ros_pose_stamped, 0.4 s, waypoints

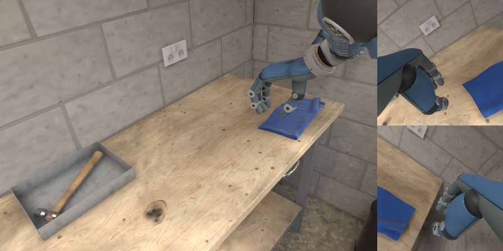R 720 -508 163, 15 1 -99, 99 5 15, 39, tips 26 42 198, 37 108 199, 7 107 199, -22 109 194. L 697 -49 162, 15 1 -99, -99 -4 -15, 41, tips 26 -42 198, 37 -108 199, 7 -108 200, -22 -109 194. Camera 309 712 649, 62 -56 -55, -71 -70 -9
right_pose: {position: {x: 0.7197, y: -0.5082, z: 0.1625}, orientation: {x: 0.686, y: 0.724, z: 0.053, w: 0.050}}
right_gripper: {position: 0.0394}
right_thumb: {thumb_x: 0.0263, thumb_y: 0.0421, thumb_z: 0.1982}
right_index: {index_x: 0.0371, index_y: 0.1075, index_z: 0.1993}
right_middle: {middle_x: 0.0072, middle_y: 0.1075, middle_z: 0.1994}
right_ring: {ring_x: -0.0220, ring_y: 0.1087, ring_z: 0.1938}
left_pose: {position: {x: 0.6969, y: -0.0486, z: 0.1621}, orientation: {x: -0.720, y: 0.690, z: -0.051, w: 0.053}}
left_gripper: {position: 0.0406}
left_thumb: {thumb_x: 0.0265, thumb_y: -0.0416, thumb_z: 0.1981}
left_index: {index_x: 0.0367, index_y: -0.1081, index_z: 0.1993}
left_middle: {middle_x: 0.0073, middle_y: -0.1080, middle_z: 0.1995}
left_ring: {ring_x: -0.0220, ring_y: -0.1086, ring_z: 0.1935}

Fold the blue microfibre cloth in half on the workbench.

right_pose: {position: {x: 0.7197, y: -0.5087, z: 0.1621}, orientation: {x: 0.686, y: 0.724, z: 0.053, w: 0.052}}
right_gripper: {position: 0.0401}
right_thumb: {thumb_x: 0.0260, thumb_y: 0.0418, thumb_z: 0.1982}
right_index: {index_x: 0.0372, index_y: 0.1081, index_z: 0.1993}
right_ring: {ring_x: -0.0223, ring_y: 0.1086, ring_z: 0.1937}
left_pose: {position: {x: 0.6988, y: -0.0484, z: 0.1612}, orientation: {x: -0.721, y: 0.689, z: -0.051, w: 0.054}}
left_gripper: {position: 0.0410}
left_thumb: {thumb_x: 0.0264, thumb_y: -0.0408, thumb_z: 0.1978}
left_middle: {middle_x: 0.0073, middle_y: -0.1082, middle_z: 0.1994}
left_ring: {ring_x: -0.0220, ring_y: -0.1079, ring_z: 0.1936}
